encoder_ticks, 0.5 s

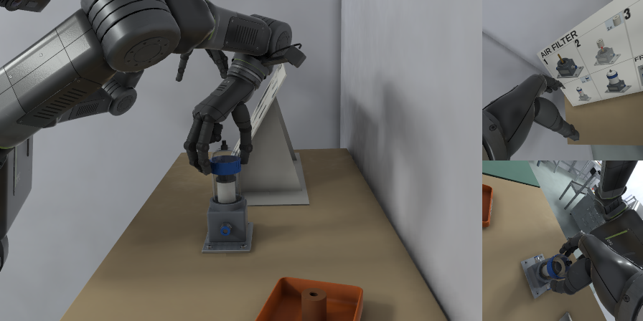R joints 134 21 -122 77 -39 115 26, 457 -173 140, 0 1 -100, -94 -35 0, 62, tips 15 8 124, 23 85 125, 6 85 125, -10 40 66, -21 39 60. L joints 92 50 -31 102 67 -115 33, 503 320 238, 0 0 -100, -100 0 0, 96, tips 15 12 123, 21 -106 124, 4 -106 125, -13 -107 122, -28 -104 102. Torso joints 181. Base. Camera 309 -964 357, 21 94 -26, 97 -23 -4
3571,2286,660,2929,1606,3357,2347,62,15,8,124,23,85,125,6,85,125,-10,40,66,-21,39,60,3100,2621,1692,3214,2805,739,2421,96,15,12,123,21,-106,124,4,-106,125,-13,-107,122,-28,-104,102,181,0,0,2048

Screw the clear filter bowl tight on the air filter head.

3675,2274,661,3162,1310,3278,1779,61,15,8,124,23,86,125,6,85,125,-10,40,65,-21,39,60,3105,2620,1692,3212,2806,736,2420,96,15,12,123,21,-106,124,4,-106,125,-13,-107,122,-28,-104,102,179,0,0,2048
